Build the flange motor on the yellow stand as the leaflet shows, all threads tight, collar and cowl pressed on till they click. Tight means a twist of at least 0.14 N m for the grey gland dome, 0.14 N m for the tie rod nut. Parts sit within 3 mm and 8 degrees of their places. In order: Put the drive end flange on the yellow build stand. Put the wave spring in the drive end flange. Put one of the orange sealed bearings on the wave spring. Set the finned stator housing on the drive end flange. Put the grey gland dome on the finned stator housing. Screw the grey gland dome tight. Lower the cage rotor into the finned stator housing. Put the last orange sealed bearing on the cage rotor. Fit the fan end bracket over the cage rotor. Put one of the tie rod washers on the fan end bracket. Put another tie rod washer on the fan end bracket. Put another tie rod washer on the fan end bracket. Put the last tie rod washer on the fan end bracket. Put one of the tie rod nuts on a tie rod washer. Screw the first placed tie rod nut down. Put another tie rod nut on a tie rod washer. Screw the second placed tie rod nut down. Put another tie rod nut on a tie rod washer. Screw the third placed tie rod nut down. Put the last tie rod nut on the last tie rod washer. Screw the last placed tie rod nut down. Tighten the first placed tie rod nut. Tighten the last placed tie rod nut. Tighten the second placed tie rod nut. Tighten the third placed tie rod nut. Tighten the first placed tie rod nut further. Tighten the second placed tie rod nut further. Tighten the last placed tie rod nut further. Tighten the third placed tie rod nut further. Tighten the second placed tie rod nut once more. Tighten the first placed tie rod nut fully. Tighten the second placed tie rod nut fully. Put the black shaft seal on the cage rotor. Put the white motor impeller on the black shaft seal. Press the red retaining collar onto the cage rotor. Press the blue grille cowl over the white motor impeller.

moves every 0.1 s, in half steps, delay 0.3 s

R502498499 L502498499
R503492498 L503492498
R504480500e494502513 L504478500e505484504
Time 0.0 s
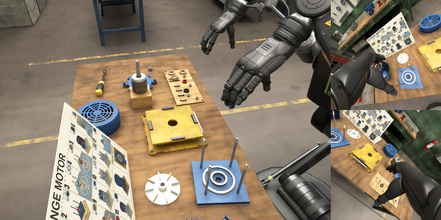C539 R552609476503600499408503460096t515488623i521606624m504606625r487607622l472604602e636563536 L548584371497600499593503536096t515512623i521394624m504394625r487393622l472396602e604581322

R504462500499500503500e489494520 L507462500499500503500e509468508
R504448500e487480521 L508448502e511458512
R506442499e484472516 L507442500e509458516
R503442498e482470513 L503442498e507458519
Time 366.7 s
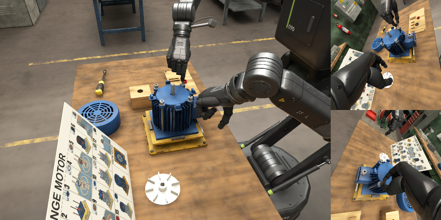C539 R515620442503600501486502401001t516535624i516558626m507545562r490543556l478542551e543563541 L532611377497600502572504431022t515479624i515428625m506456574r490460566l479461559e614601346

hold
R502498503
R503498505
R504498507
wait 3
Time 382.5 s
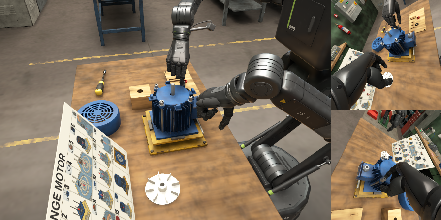C539 R514625446503600502486502401011t515530625i515569626m506544574r490540566l479539560e543566543 L532611376497600503572504431022t515479624i515428625m506456574r490460566l479461559e614601346

R517498490i500502500
R523496503
R525498499
R525498490t506502499e500492496
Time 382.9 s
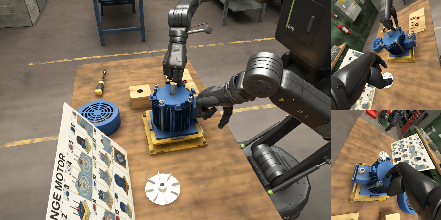C539 R512625440503600503486503401008t513529625i516561625m506544574r490540566l479539560e542566538 L532611376497600502572504431022t515479624i515428625m506456574r490460566l479461559e614601346

R524498493t506504499e500488496
R519498526t506507499
R511496551t503507499
R497498543t500501500
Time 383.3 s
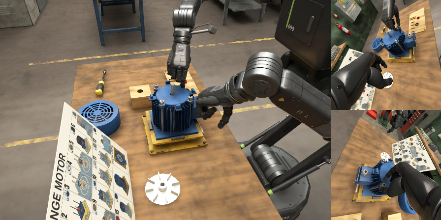C539 R516625440503600502486503401013t513525625i516563625m506544574r490540566l479539560e542565538 L532611377497600502572504431022t515479624i515428625m506456574r490460566l479461559e614601346

R488496516t498499500
R481498504
R476498507i499496499
R472498516
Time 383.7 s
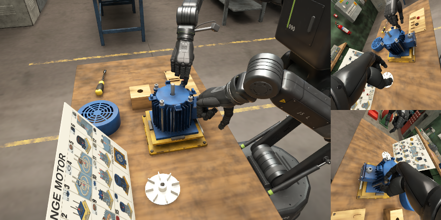C539 R518625445503600502486502401008t517532624i516566626m506544574r490540566l479539560e543565544 L532611376497600502572504431022t515479624i515428625m506456574r490460566l479461559e614601346

R474500511i499493498
R481500479i500490498
R493496451
R505494460i500499500
